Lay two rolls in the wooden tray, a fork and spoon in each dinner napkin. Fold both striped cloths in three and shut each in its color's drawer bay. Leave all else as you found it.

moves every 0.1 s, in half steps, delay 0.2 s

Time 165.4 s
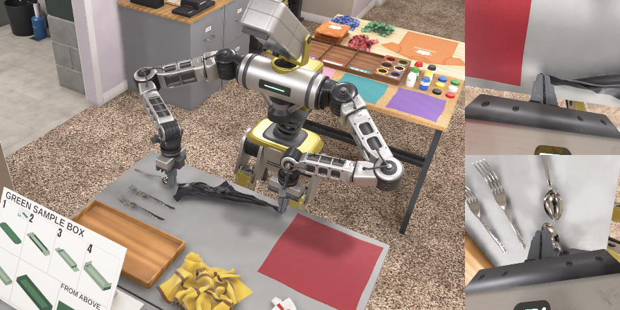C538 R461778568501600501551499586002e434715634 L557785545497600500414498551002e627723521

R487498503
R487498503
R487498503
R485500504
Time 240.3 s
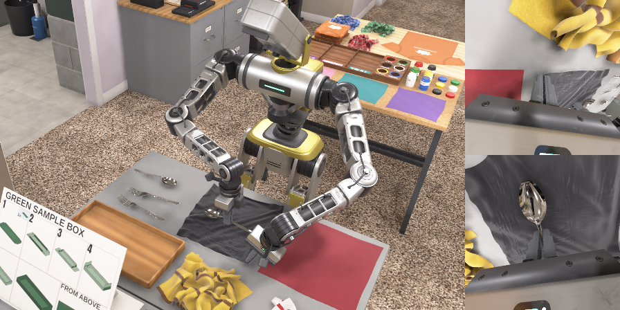C538 R511786528500600500546500589006e468725585 L528787490464591522422458546002e606726518

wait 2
R500502500
R500504500
R501504502
R501506502
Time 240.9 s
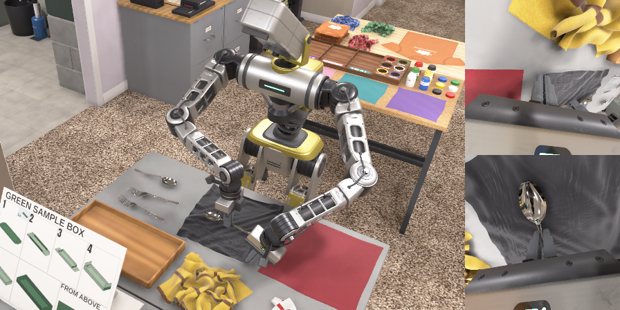C538 R512787528500600500546500589006e468726585 L528787490464591522422458546002e606726518

R501506502
R500506500
R500504500
hold
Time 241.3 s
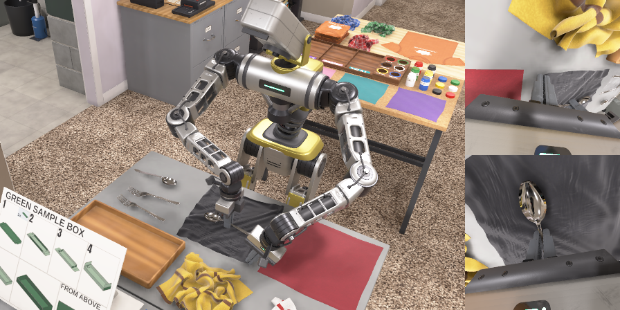C538 R512788528500600500546500589006e468726585 L528787490464591522422458546002e606726518

hold
R502500499500500500516
hold
R500500500
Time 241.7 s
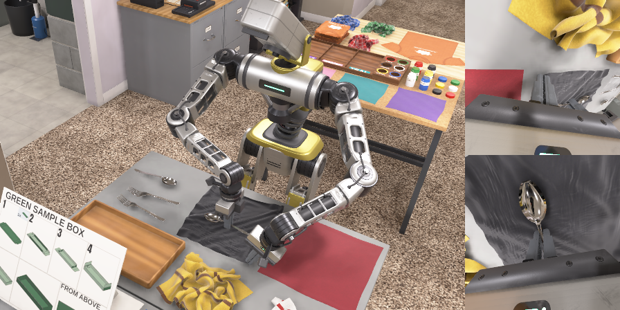C538 R512789528500600500546500589008e469726585 L528787490464591522422458546002e606726518

hold
hold
hold
R500484500
R498466501
